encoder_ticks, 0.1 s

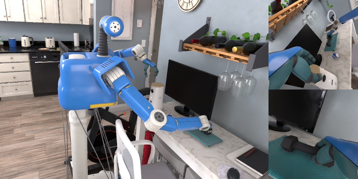R joints 32 45 -24 62 90 -41 -17, 692 -307 938, 9 45 -89, 97 16 18, 0, tips 15 47 122, 20 57 123, 4 62 120. L joints 60 68 -36 140 69 -81 53, 451 98 1226, 8 -4 -100, -87 49 -9, 46, tips 15 -16 124, 21 -77 125, 4 -77 125. Torso joints 742. Base. Camera -179 -1255 1654, 33 88 -35, 94 -32 6
2407,2557,1770,2752,3070,1579,1851,0,15,47,122,20,57,123,4,62,120,2731,2817,1638,3637,2832,1131,2646,46,15,-16,124,21,-77,125,4,-77,125,742,0,0,2048

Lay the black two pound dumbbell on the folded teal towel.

2405,2555,1770,2750,3070,1580,1847,0,19,62,116,20,42,116,4,62,120,2730,2819,1639,3639,2833,1132,2646,46,15,-16,124,21,-77,125,4,-77,125,742,0,0,2048
